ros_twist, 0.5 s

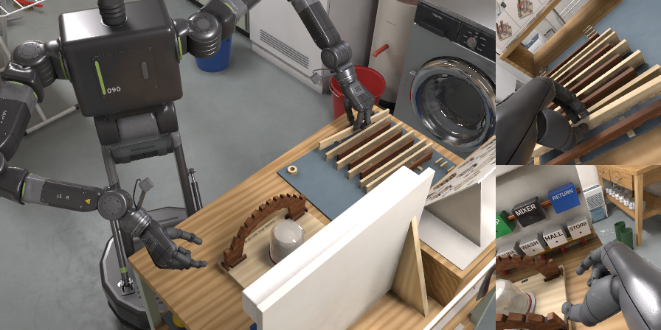R 555 78 1009, 4 82 -57, 100 -5 0, 30, tips 15 16 124, 15 78 126, 7 44 74, -10 40 66, -21 39 60. L 168 643 919, 8 3 -100, -92 -38 -9, 3, tips 15 -37 123, 24 -55 125, 6 -56 123, -10 -40 60, -21 -40 55. Base. Camera 1331 5 2107, -67 17 -72, 27 96 -2

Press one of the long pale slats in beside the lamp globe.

right_twist: {linear: {x: 0.000, y: -0.002, z: 0.000}, angular: {x: 0.00, y: 0.00, z: 0.00}}
right_gripper: {position: 0.030}
right_thumb: {thumb_x: 0.000, thumb_y: 0.000, thumb_z: 0.000}
right_index: {index_x: 0.000, index_y: 0.000, index_z: 0.000}
right_middle: {middle_x: 0.000, middle_y: 0.000, middle_z: 0.000}
right_ring: {ring_x: 0.000, ring_y: 0.000, ring_z: 0.000}
right_little: {little_x: 0.000, little_y: 0.000, little_z: 0.000}
left_twist: {linear: {x: 0.141, y: -0.089, z: 0.075}, angular: {x: 0.01, y: 0.02, z: -0.63}}
left_gripper: {position: 0.000}
left_thumb: {thumb_x: 0.000, thumb_y: 0.000, thumb_z: 0.000}
left_index: {index_x: 0.000, index_y: 0.000, index_z: 0.000}
left_middle: {middle_x: 0.001, middle_y: 0.004, middle_z: -0.002}
left_ring: {ring_x: -0.001, ring_y: -0.003, ring_z: -0.005}
left_little: {little_x: -0.001, little_y: -0.002, little_z: -0.007}
cmd_vel: {linear: {x: 0.000, y: 0.000}, angular: {z: 0.000}}
